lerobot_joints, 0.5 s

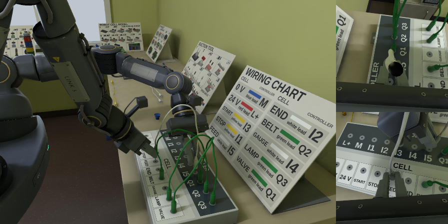R joints -15 41 0 126 33 -27 -43, 481 -71 865, 61 19 -77, 29 -96 0, 11. L joints 8 85 62 62 -57 53 -47, 587 -136 862, 1 -64 -77, -100 -2 0, 11. Torso joints 505. Base. Camera 369 -657 1267, 24 87 -42, 96 -27 0
{"right_j1.pos": -14.9, "right_j2.pos": 40.9, "right_j3.pos": 0.3, "right_j4.pos": 126.1, "right_j5.pos": 32.6, "right_j6.pos": -27.1, "right_j7.pos": -43.2, "right_grip.pos": 10, "left_j1.pos": 8.0, "left_j2.pos": 85.2, "left_j3.pos": 62.5, "left_j4.pos": 62.4, "left_j5.pos": -56.8, "left_j6.pos": 53.2, "left_j7.pos": -46.7, "left_grip.pos": 10, "t1.pos": 505.4, "forward.pos": 0.0, "left.pos": 0.0, "turn_left.pos": 0.0}

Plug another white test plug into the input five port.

{"right_j1.pos": -13.7, "right_j2.pos": 42.6, "right_j3.pos": 1.0, "right_j4.pos": 125.9, "right_j5.pos": 31.1, "right_j6.pos": -28.4, "right_j7.pos": -42.2, "right_grip.pos": 0, "left_j1.pos": 8.1, "left_j2.pos": 86.0, "left_j3.pos": 62.0, "left_j4.pos": 62.1, "left_j5.pos": -56.9, "left_j6.pos": 52.6, "left_j7.pos": -47.2, "left_grip.pos": 0, "t1.pos": 505.4, "forward.pos": 0.0, "left.pos": -0.2, "turn_left.pos": 0.0}
